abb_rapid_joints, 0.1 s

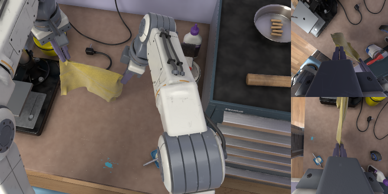R joints -19 19 88 22 68 -78, 685 45 221, 0 36 -93, 100 0 0, 2. L joints 3 13 78 0 89 47, 682 205 296, 0 0 -100, 77 -64 0, 2. Torso joints 556. Camera 294 -100 924, 44 10 -89, 19 -98 -1
T_ROB_R: MoveAbsJ [-19.2,18.7,87.8,21.9,67.6,-78.1], vmax, fine, tool0;
T_ROB_R: g_MoveTo 2.4;
T_ROB_L: MoveAbsJ [2.8,13.3,77.6,0.0,89.0,47.2], vmax, fine, tool0;
T_ROB_L: g_MoveTo 2.3;
Set_torso [556.5];

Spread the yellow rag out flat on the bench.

T_ROB_R: MoveAbsJ [-19.7,20.0,83.6,18.8,70.8,-75.6], vmax, fine, tool0;
T_ROB_R: g_MoveTo 3.0;
T_ROB_L: MoveAbsJ [2.9,14.5,77.2,0.0,88.3,37.5], vmax, fine, tool0;
T_ROB_L: g_MoveTo 4.0;
